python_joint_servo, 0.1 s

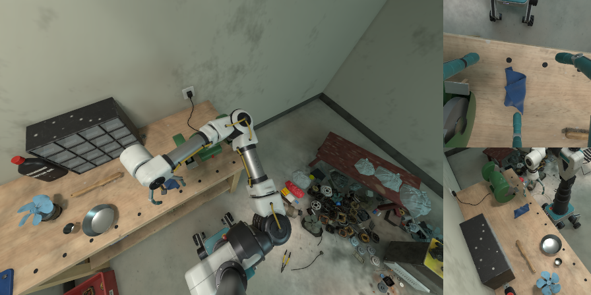R joints 114 17 -76 118 115 -98 38, 410 74 1068, -1 0 -100, 40 92 0, 135, tips 0 -73 200, 64 37 200, -64 37 200. Torso joints 279. Camera 116 -38 1787, 42 -25 -87, -52 -85 0
arm.servo_j([1.994, 0.303, -1.326, 2.053, 2.015, -1.716, 0.660])
arm.gripper.move(0.135)
arm.move_thumb(0.000, -0.073, 0.200)
arm.move_index(0.064, 0.037, 0.200)
arm.move_middle(-0.064, 0.037, 0.200)
torso.move(0.279)

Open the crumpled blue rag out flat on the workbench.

arm.servo_j([1.952, 0.339, -1.455, 2.017, 1.896, -1.640, 0.892])
arm.gripper.move(0.116)
arm.move_thumb(0.000, -0.062, 0.200)
arm.move_index(0.055, 0.031, 0.200)
arm.move_middle(-0.055, 0.031, 0.200)
